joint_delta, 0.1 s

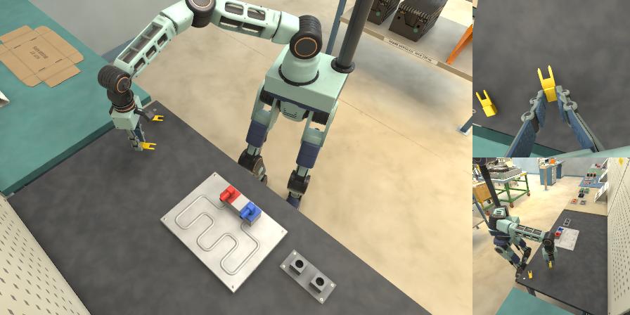R joints 69 72 70 68 115 -79 -118, 525 -383 66, 0 0 -100, 93 36 0, 21. Torso joints 405. Base. Camera 980 229 955, -51 -26 -82, -46 89 0

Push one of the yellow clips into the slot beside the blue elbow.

R535463507638506537713479 B500500500
